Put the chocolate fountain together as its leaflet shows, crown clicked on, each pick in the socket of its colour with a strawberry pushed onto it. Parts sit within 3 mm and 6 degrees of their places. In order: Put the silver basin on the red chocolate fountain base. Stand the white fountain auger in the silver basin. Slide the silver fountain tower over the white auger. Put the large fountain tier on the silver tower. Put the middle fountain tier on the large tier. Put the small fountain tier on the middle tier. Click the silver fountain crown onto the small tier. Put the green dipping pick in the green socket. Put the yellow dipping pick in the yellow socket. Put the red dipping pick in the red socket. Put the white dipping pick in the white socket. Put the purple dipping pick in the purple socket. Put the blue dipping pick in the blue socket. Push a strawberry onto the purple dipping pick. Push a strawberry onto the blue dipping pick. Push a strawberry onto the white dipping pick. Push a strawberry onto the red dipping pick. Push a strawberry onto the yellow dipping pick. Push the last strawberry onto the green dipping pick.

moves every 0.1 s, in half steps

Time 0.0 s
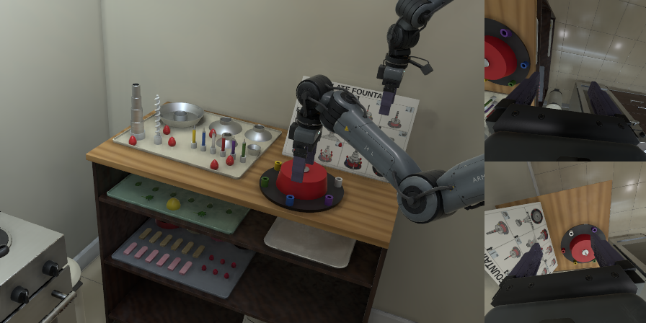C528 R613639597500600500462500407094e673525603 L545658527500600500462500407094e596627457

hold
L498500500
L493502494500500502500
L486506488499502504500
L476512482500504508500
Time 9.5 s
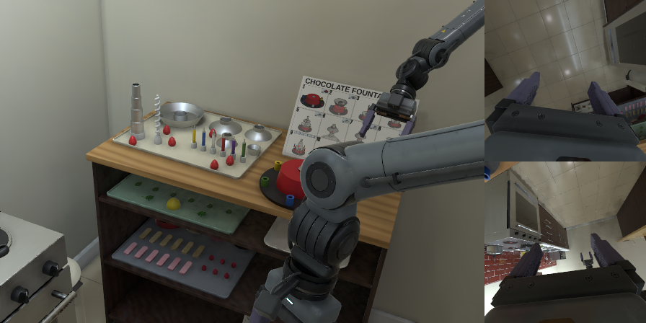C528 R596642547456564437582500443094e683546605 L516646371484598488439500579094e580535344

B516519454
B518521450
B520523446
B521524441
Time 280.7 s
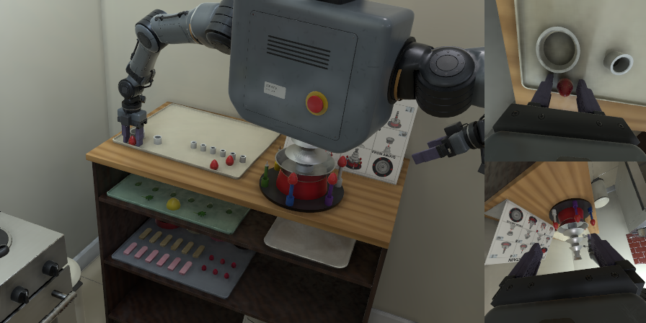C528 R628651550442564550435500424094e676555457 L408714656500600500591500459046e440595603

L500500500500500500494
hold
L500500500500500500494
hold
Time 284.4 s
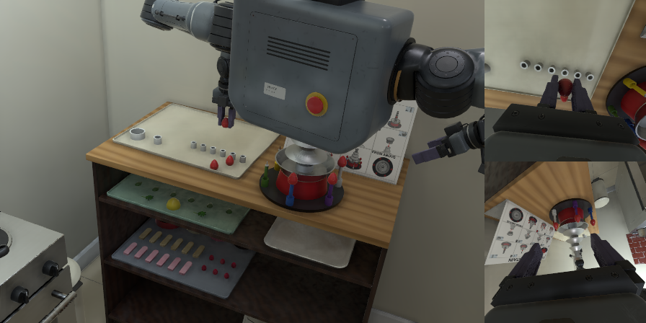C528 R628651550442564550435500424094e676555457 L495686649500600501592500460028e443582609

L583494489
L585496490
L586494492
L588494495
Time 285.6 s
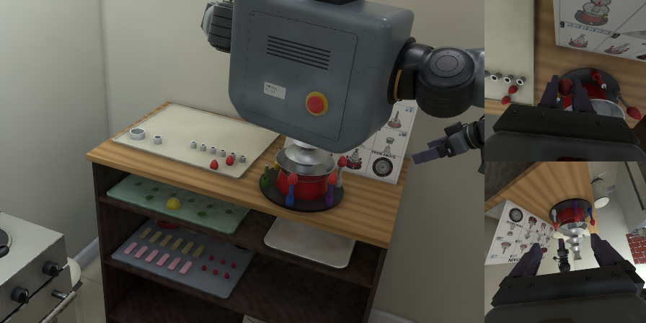C528 R628651550442564550435500424094e676555457 L551684640500600501591500459028e485589625

L574506465
L567508463
L556512464
L544512470
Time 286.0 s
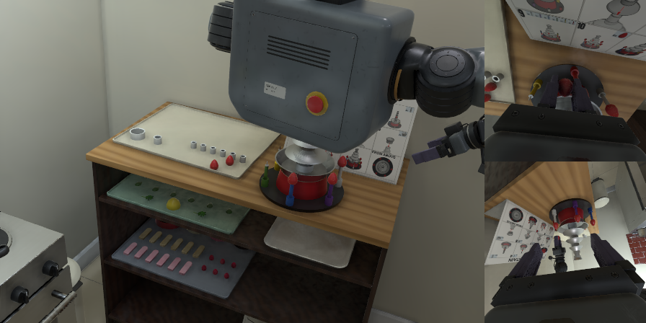C528 R628651550442564550435500424094e676555457 L565686633500600501591500459028e498592624

L531508475e532500497
L516504483e518492500
hold
L500500498
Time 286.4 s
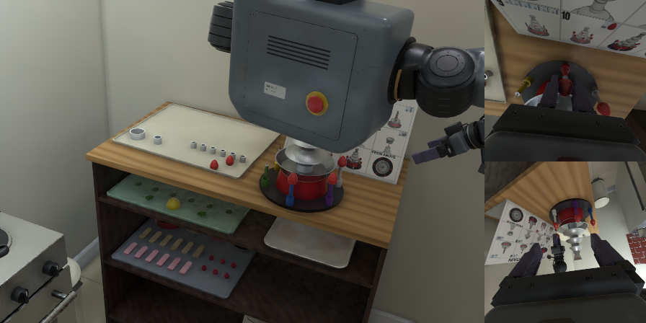C528 R628651550442564550435500424094e676555457 L571688628500600501591500459028e503592624

hold
L500500500
L500502500
L500504502
L500506502
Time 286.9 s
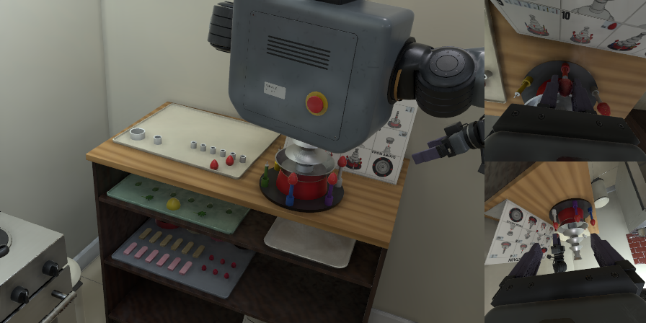C528 R628651550442564550435500424094e676555457 L571688628500600501591500459028e503592624

L500508502
L500508502
L500508500
L500508500
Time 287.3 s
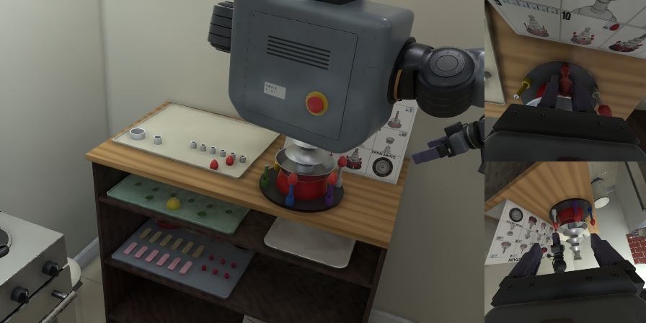C528 R628651550442564550435500424094e676555457 L570690629500600501591500459028e503593624

L498508500
hold
hold
hold
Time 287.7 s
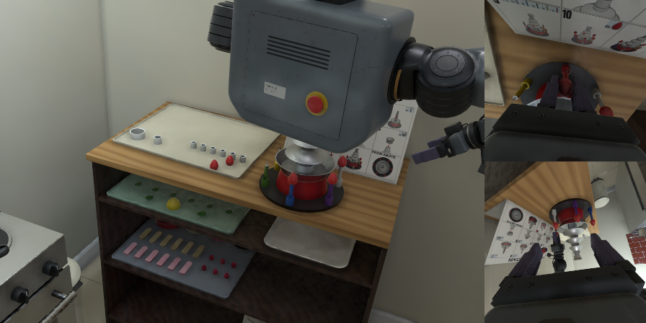C528 R628651550442564550435500424094e676555457 L570691628500600501591500459028e503594624

L501506502
L501510502
L500512498
L500512498
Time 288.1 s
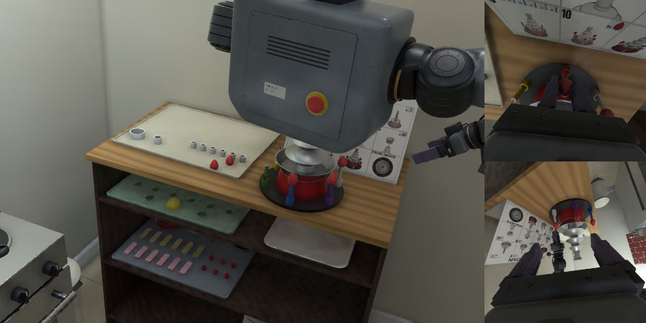C528 R628651550442564550435500424094e676555457 L570693629500600501591500459028e504594623

L498510500
L498510500
hold
hold
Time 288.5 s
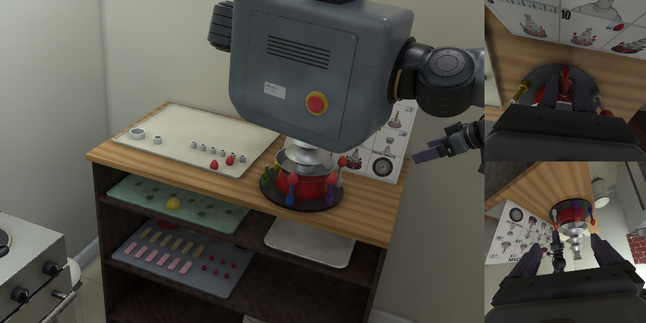C528 R628651550442564550435500424094e676555457 L571693629500600501591500459028e504595623

L497502497
L497496497
L496488499
L498484501
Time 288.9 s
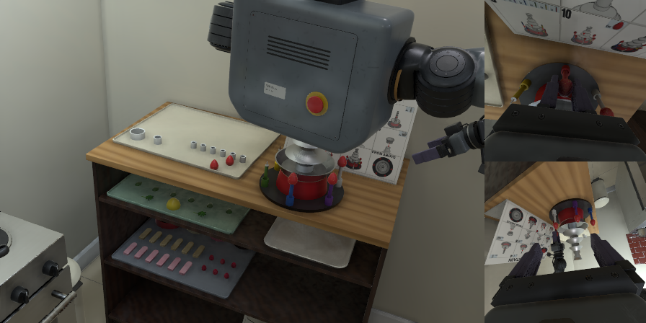C528 R628651550442564550435500424094e676555457 L570692628500600501591500459028e503594623

L500486502
L500488502500498502500
hold
hold
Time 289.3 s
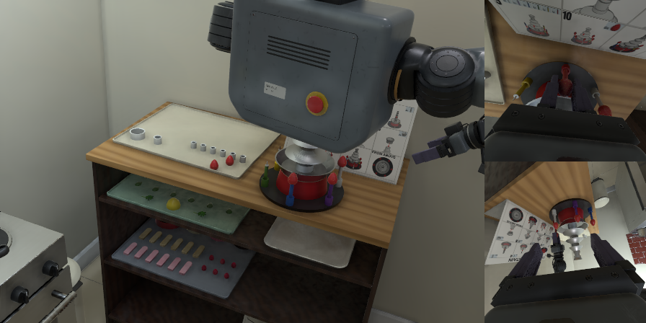C528 R628651550442564550435500424094e676555457 L570690629500600500592500460028e503593624

hold
L500508500
L500516500
L500516498
L500514498
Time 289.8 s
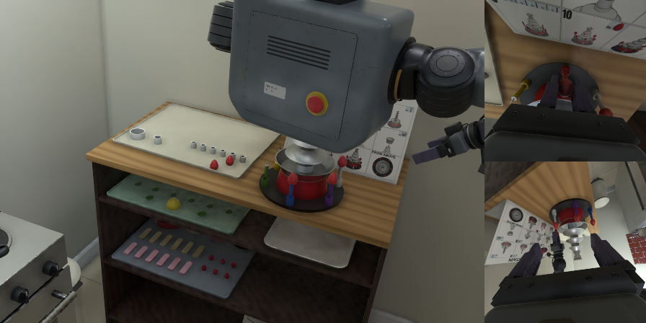C528 R628651550442564550435500424094e676555457 L570692629500600500592500460028e504594623

L500512500
L500508500
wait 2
L499504498500500500524
L498502500
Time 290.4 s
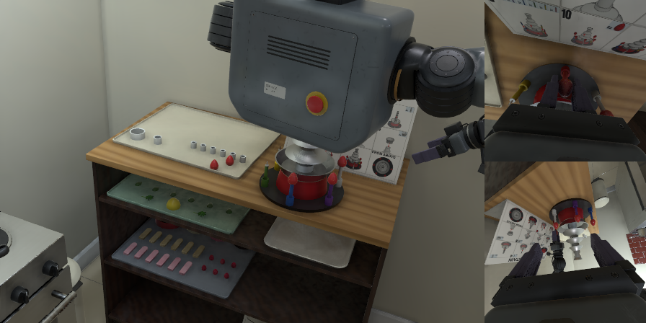C528 R628651550442564550435500424094e676555457 L571693629500600501592501460028e504595623

hold
hold
hold
hold
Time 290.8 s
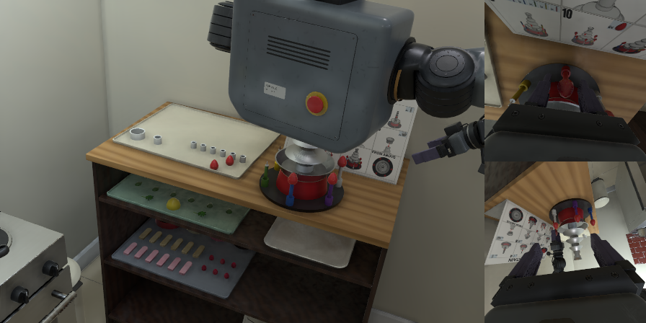C528 R628651550442564550435500424094e676555457 L570693629500600500592500460052e504595623

hold
L500488500
L500472500
L500456500500502500500
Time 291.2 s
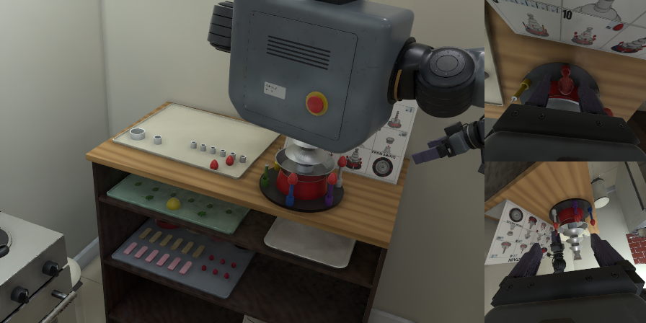C528 R628651550442564550435500424094e676555457 L570691629500600501592501460052e503594624

L495448503e487460509
L473456516e472452512
L449472531e453466509
L429488538498500500500e435482505
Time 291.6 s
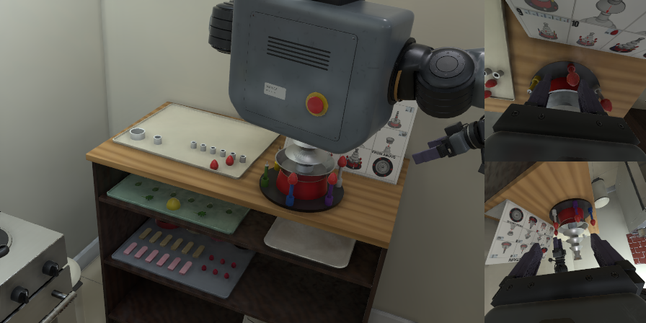C528 R628651550442564550435500424094e676555456 L565682632500600501591501459052e497586626

L421500536
L419506528500498500500
L420508518
L417510513500496500500
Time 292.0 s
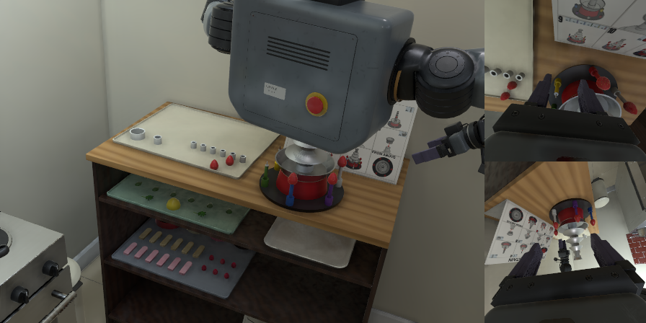C528 R628651550442564550435500424094e676555456 L547682638500600500592500460052e481584625

L415514510
L415518502500498500500
L417518494500496500500
L417520484
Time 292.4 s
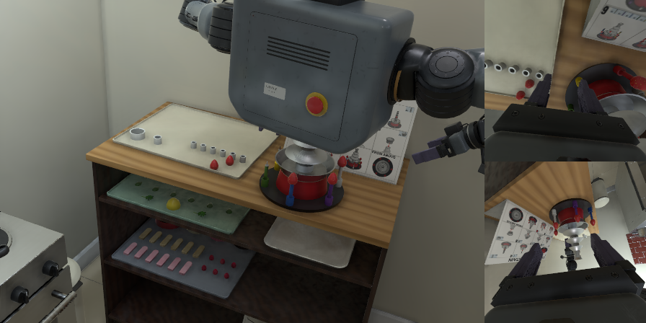C528 R628651550442564550435500424094e676555456 L531685639500600500592500462052e465584621

L419522478500498500500
L419524476500498500500
L419526476500496500500
L421532477
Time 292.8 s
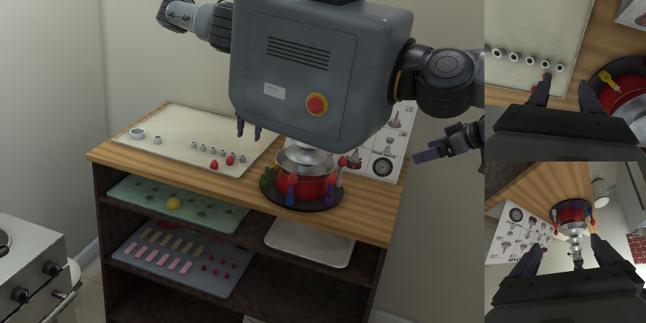C528 R628651550442564550435500424094e676555456 L511691634500600500593500464052e450584614

L428538476
L451542482
L474544490500498500500
L487538495
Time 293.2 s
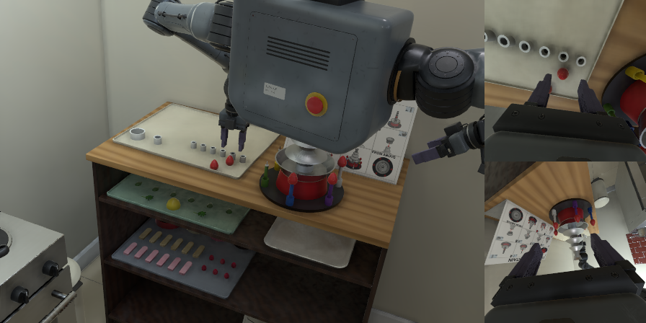C528 R628651550442564550435500424094e676555456 L499700630500600500594500465052e444586609

L490528498
L494514501
hold
L502500500
hold
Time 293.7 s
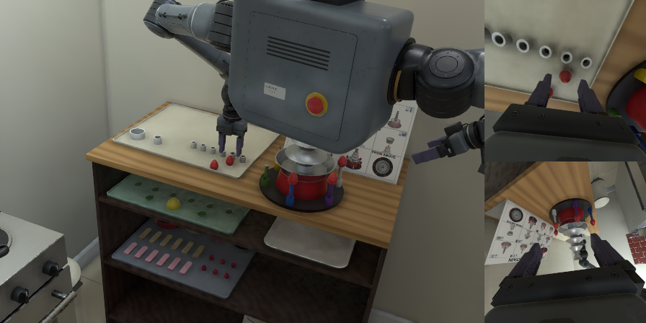C528 R628651550442564550435500424094e676555457 L498704630500600500594500465052e444587610

hold
L500504500
L502510499
L502516499
